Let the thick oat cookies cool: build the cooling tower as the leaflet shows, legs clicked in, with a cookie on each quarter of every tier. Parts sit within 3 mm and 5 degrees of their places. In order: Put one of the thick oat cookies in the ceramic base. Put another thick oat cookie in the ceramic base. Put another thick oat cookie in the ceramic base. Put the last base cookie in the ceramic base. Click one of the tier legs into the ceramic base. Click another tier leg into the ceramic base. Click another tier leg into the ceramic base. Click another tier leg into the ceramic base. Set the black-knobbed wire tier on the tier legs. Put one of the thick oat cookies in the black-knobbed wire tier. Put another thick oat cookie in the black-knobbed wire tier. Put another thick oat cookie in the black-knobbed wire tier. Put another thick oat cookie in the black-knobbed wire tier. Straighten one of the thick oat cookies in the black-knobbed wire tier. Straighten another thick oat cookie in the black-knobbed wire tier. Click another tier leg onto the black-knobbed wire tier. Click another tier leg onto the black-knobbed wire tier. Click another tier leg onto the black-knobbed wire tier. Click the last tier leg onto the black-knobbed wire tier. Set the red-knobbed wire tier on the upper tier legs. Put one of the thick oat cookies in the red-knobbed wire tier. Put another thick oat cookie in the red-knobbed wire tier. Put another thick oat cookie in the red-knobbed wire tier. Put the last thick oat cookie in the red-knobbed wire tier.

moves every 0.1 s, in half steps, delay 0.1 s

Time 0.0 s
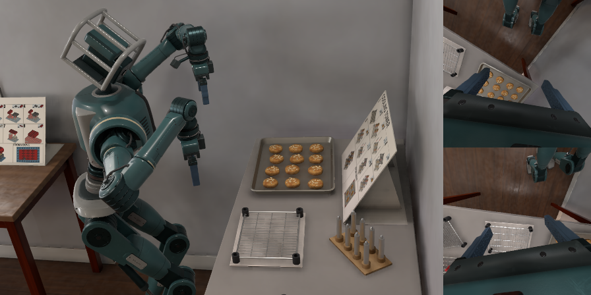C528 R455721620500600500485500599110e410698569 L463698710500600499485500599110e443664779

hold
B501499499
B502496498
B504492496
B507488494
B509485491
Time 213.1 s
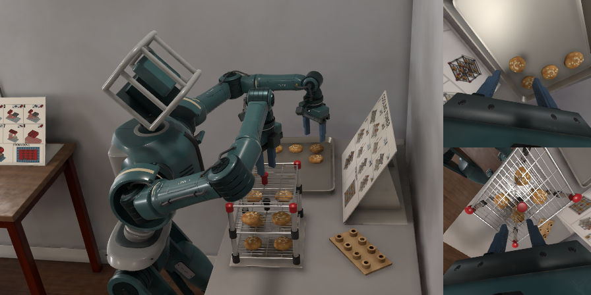C528 R510709591501600501566499575043e484669520 L558751712500600499442501581067e488702738

R518506411
R518508411500500500505
R517506409500500500500
R516504409498500501505
R516504411e460516459
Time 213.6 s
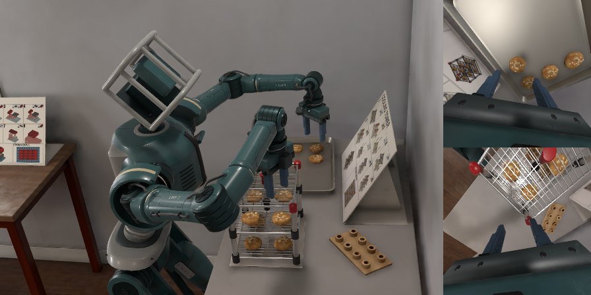C528 R515710566501600501566499575056e474676504 L558751712500600499442501581067e488702738

R518506411500500500505
R518506411500500500500
R516506411498500501505
R517506413
R516506417500500500503
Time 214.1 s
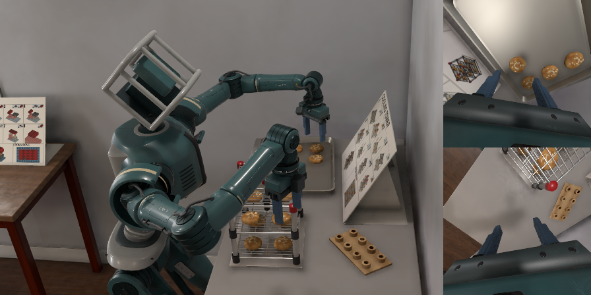C528 R519712541500600500566499575067e464682495 L558751712500600499442501581067e488702738

R514506420
R514508426e478506487
R513506439
R513502453
R508502469
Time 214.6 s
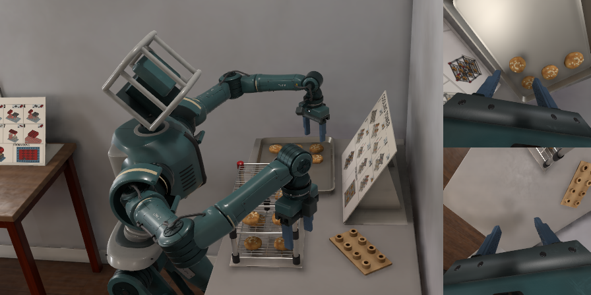C528 R523714522500600501565499576070e459684492 L558751712500600499442501581067e488702738

R506502482
R502500493
hold
hold
L500510500
L500522500
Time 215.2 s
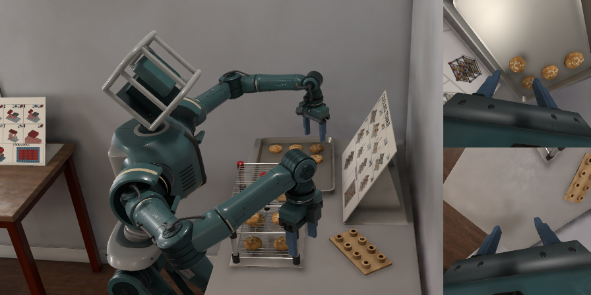C528 R524714518500600501566499575070e458684492 L558751712500600499442501581067e488702738

L502542501
L502556501
L501562502
L501560502
L501554502
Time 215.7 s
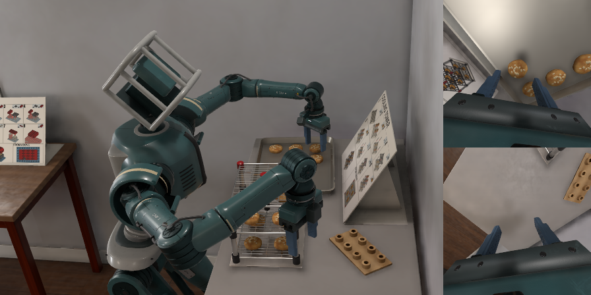C528 R524714518500600501566499576070e458684492 L558764713500600500442500581067e488706738

L501546502
L501536502
L501526502
L501518502
L500512500
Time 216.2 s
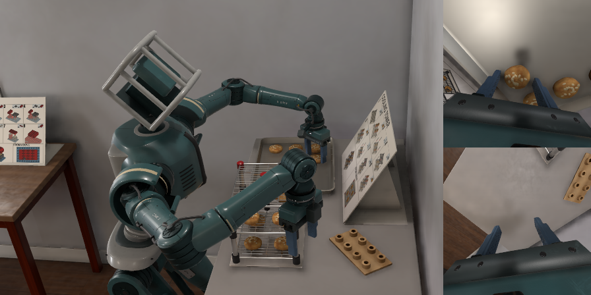C528 R524714518500600501566499576070e458684492 L559775713500600499442500581067e488709737

hold
hold
L500502500500500500497
L500502500500500500496
hold
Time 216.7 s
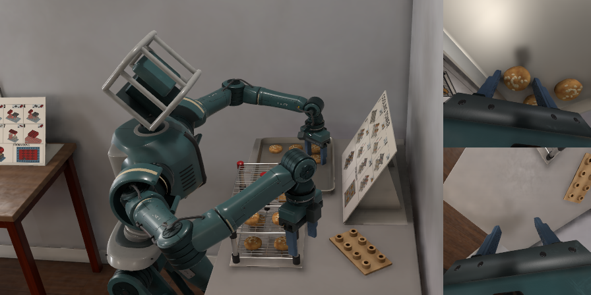C528 R524714518500600501566499576070e458684492 L559776713500600500442500581063e488709737

L500502500500500500497
hold
L502502499500500500497
hold
L500502500500500500497
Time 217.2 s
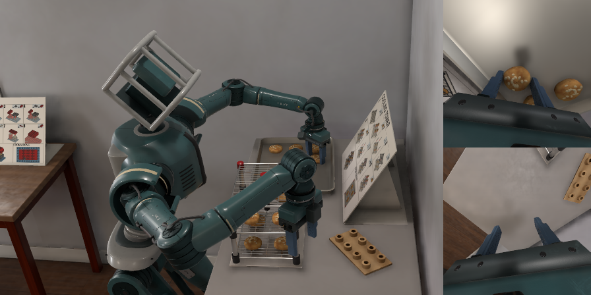C528 R524714518500600501566499576070e458684492 L559776713500600500442500581057e488709737

hold
L500502500500500500497
hold
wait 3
L502492499
L502480499
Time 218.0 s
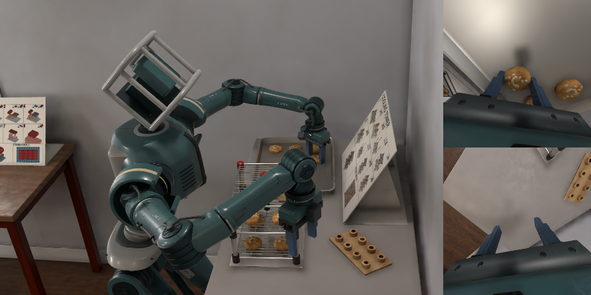C528 R524714518500600501566499576070e458684492 L559776713500600500442500582053e488709737

L499456498
L494436493
L491424475
L489424459
L486432446
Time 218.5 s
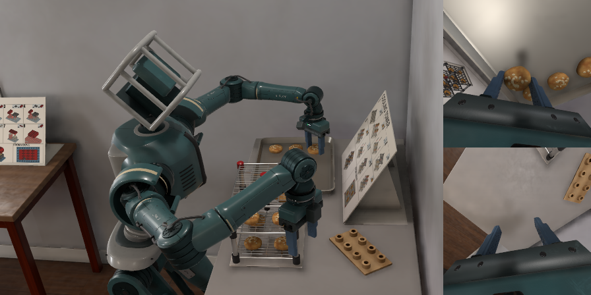C528 R524714518500600501566499576070e458684492 L557760710500600500442501582053e488705738

L481438435
L475440430e514480490
Re500498500 L471440429
L471440429e521480486
L474442430
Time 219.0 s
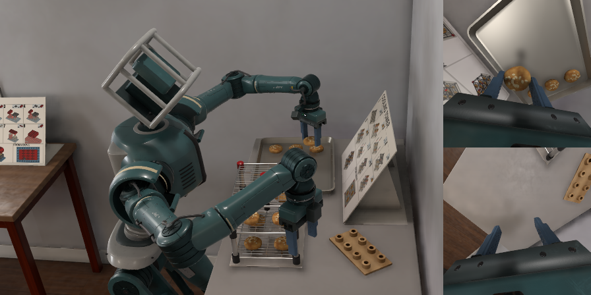C528 R524714518500600501566499575070e458684491 L551743691500600500442500582053e492701735

L477440429
L477442429
L478440431e531472469
L476440432e525456469
L476442432e522444467
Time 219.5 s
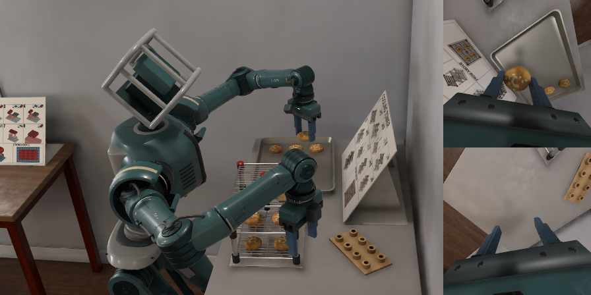C528 R524714518500600501566500575070e458685492 L544727672500600500442500582053e500692727

L475444430e521438463
L474448426e520440458
L475454422e520444451
L476466415e521448447
L472478410
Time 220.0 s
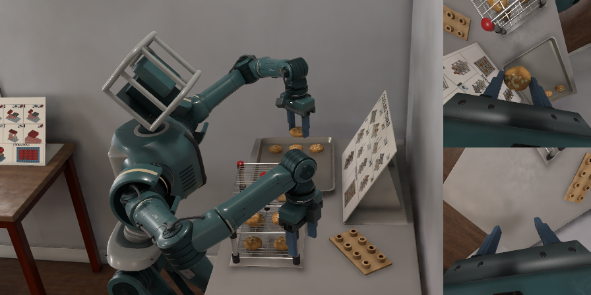C528 R524714518500600501566499575070e458684492 L537712652500600500442500581053e506676714

L468490411
L469496413
L470498415
L469498413e517478431
L470500411
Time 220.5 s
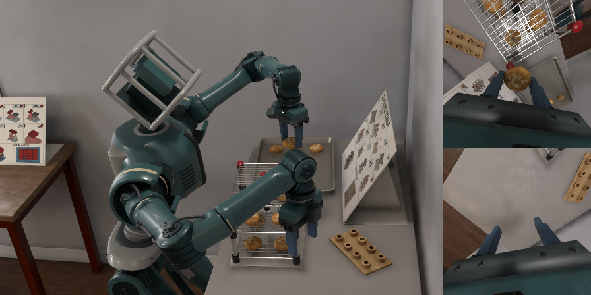C528 R524714518500600501566499576070e458684492 L529710627500600500442500581053e512670696

L470502409
L468502409
L469500413
L471498414
L472500418e495486425
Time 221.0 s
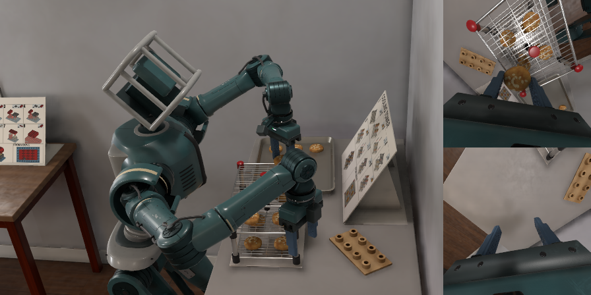C528 R524714518500600501566499576070e458684492 L520710603500600500442500581053e515667674

L476512432
L482526449
L491538473
L496544491
L499540498
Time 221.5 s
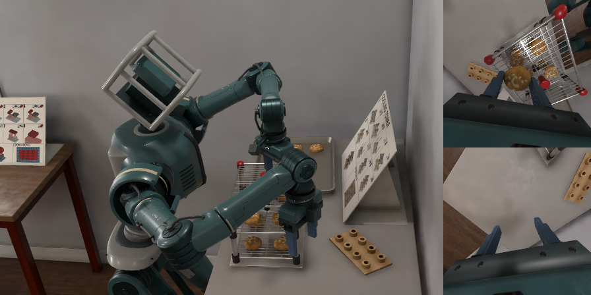C528 R524714518500600501566499576070e458684492 L515716589500600500442500581053e515669663

L502530499
L500520500
L500512500
hold
L500502500
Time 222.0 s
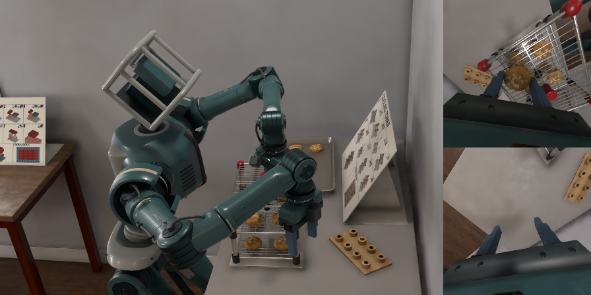C528 R524714518500600501566499576070e458684492 L515723589500600500442500581053e516671663

hold
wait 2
L502500499
L504500501
L504502501
L502504501
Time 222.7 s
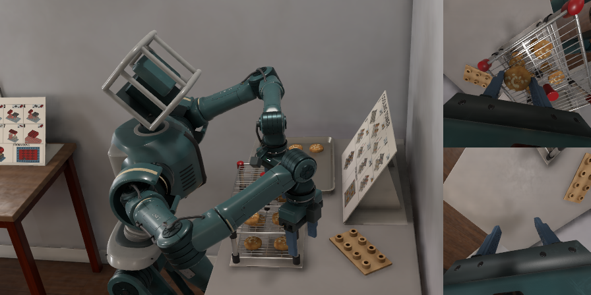C528 R524714518500600501566499576070e458684492 L516723589500600500442500582053e516671664

L500506500
L500506500
L500506500
L500504500
L500500500
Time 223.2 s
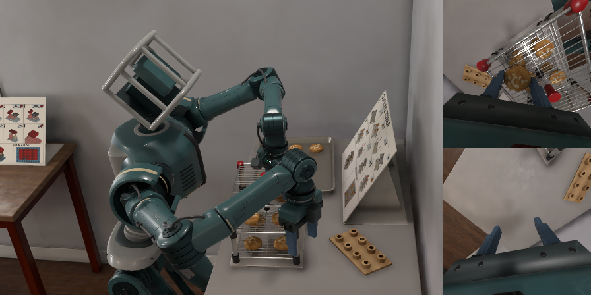C528 R524714518500600501566499576070e458684492 L516724589500600500442500582053e516672664

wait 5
L500500500500500500515
hold
hold
hold
hold
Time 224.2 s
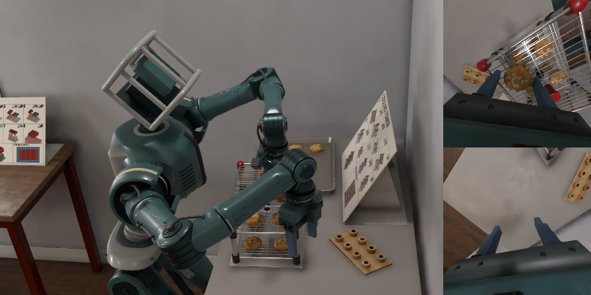C528 R524714518500600501566499576070e458684492 L516724589500600500442500582068e516672664

hold
L500492500
L500480500
L500462500
L501448504
L509444525
L518450551
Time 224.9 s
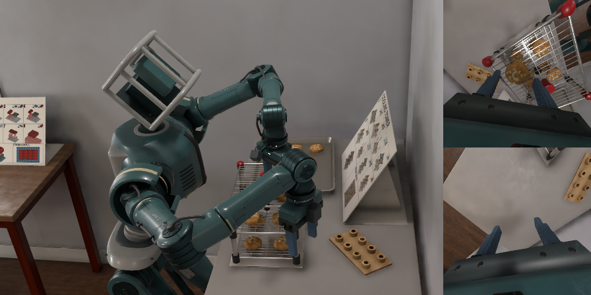C528 R524714518500600501566499576070e458684492 L516715590500600500442500582068e514668665

L524470574
L526492584
L527502588
L530502589
L531500593e486508582
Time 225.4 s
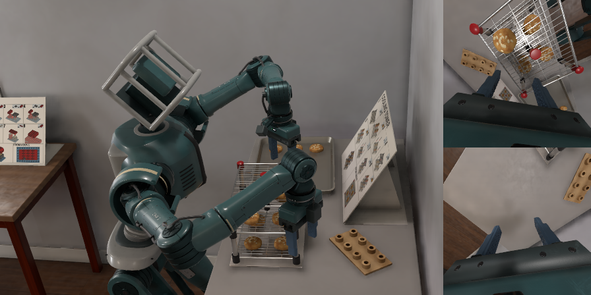C528 R524714518500600501566499576070e458684492 L523710611500600499442501582068e514669687

L531498595
L531498593
L529500596
L527502596
L527504594
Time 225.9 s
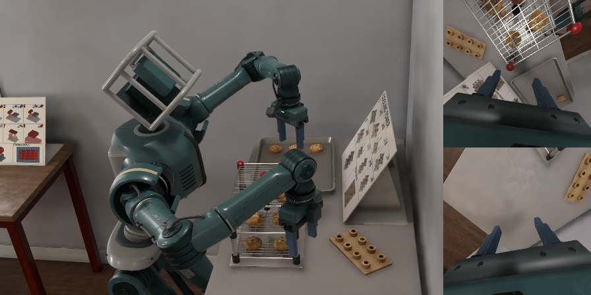C528 R524714518500600501566499576070e458684492 L532710637500600499442501582068e509674708

L527512594e466520567
L526522592
L530530589
L530536585
L529542581
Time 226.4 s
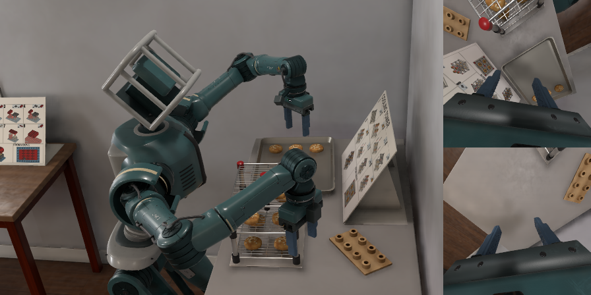C528 R524714518500600501566499576070e458684492 L539715663500600499442501582068e500682725

L527546580
L525546578
L523548579
L525550580
L527550580e471516524
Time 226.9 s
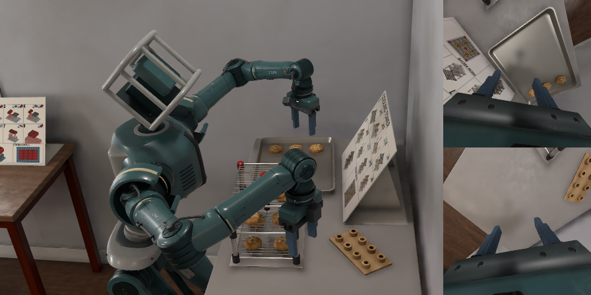C528 R524714518500600501566499576070e458684492 L547728685500600499442501582068e491691734

L527550578
L525550578
L525550580
L527548580
L527546580
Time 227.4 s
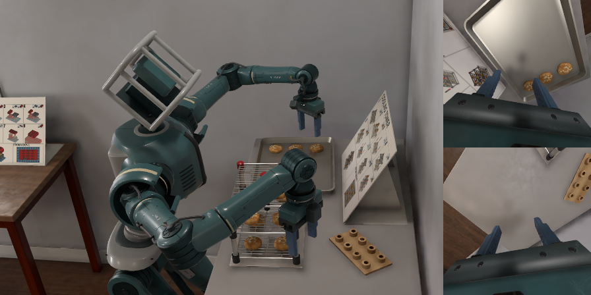C528 R524714518500600501566499576070e458684492 L554742707500600499442500582068e486695739

L525546578
L525548578
L524552576
L520560561
L514568544
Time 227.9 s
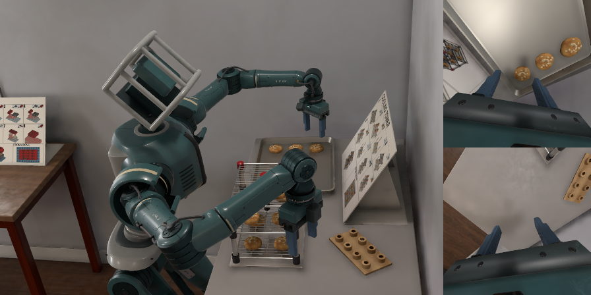C528 R524714518500600501566499576070e458684492 L561756728500600499442500581068e487699738

L507568525
L503562510e505510497
L502550501
L502538499
L500526500
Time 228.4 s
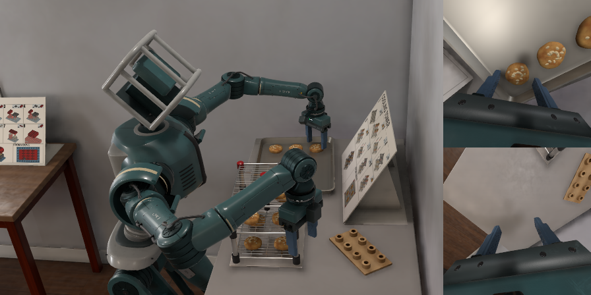C528 R524714518500600501566499576070e458684492 L562773733500600499442500582068e489703737

L501514502
L498508501
hold
hold
L501500502500500500497
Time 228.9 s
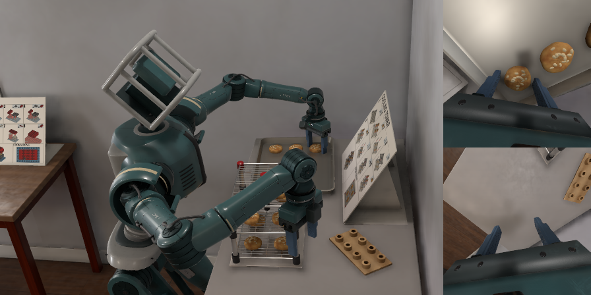C528 R524714518500600501566499575070e458684492 L562776733500600500442500582068e489704737

hold
L500500500500500500497
hold
L500500500500500500497
hold
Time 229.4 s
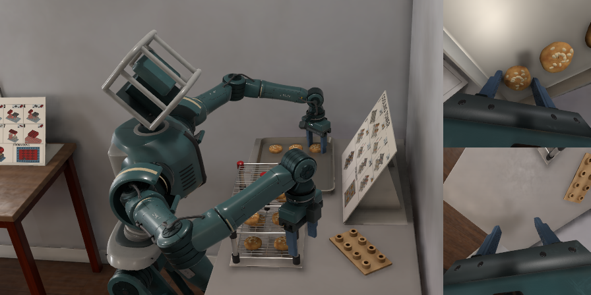C528 R524714518500600501566499575070e458684492 L562776733500600500442500582058e489704737

L500500500500500500497
hold
L500500500500500500497
hold
hold
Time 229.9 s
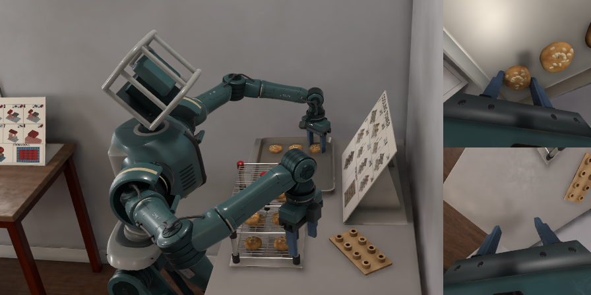C528 R524714518500600501566499576070e458684492 L562776733500600500442500582053e489704737

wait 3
L500490500
L500476500
L499456496
L495438489
L488430470
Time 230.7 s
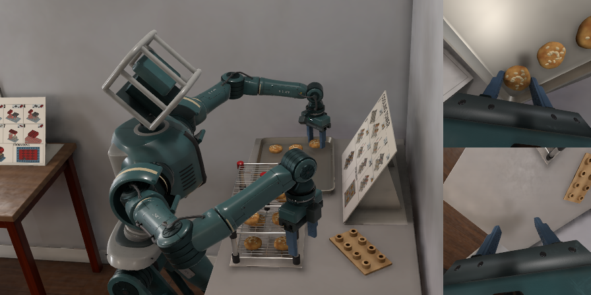C528 R524714518500600501566499576070e458684492 L562766732500600500442500582053e487701738

L480430454
L472438439
L465448431
L464454427
L464452425
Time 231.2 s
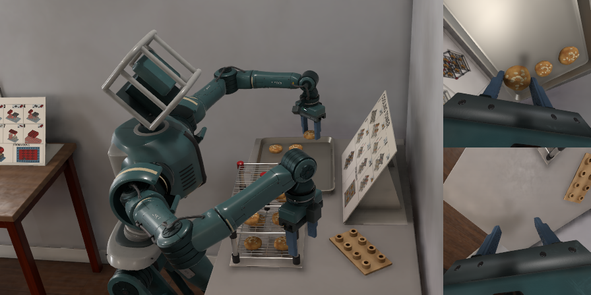C528 R524714518500600501566499575070e458684492 L554750716501600500442500582053e483698741

L466448424
L468448424e507480494
L466448424
L464448427
L464452427
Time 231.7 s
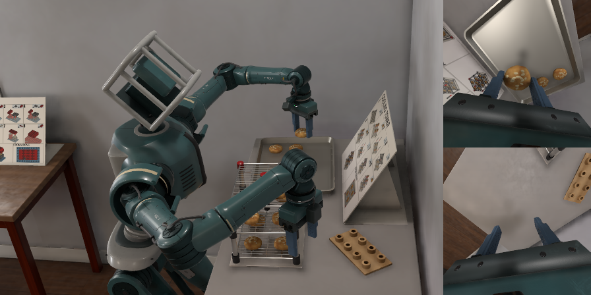C528 R524714518500600501566499576070e458684492 L544736695500600500442500582053e485693739

L465454429
L465454429
L465452431
L465452429
L464452427e529464470
